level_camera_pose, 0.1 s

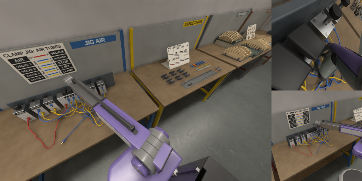R -507 746 607, -31 92 -25, 80 39 46, 0, tips 18 36 104, 20 59 103, 7 32 69, -8 29 64, -17 31 56. Base. Camera 838, 0 73 68, 100 0 0
R373686402469592475580539546000t500500500i500500500m500500500r500500500l500500500 B500500500

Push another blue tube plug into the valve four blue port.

R373687402469592475580539546000t500505497i500492496r499500499l500500501
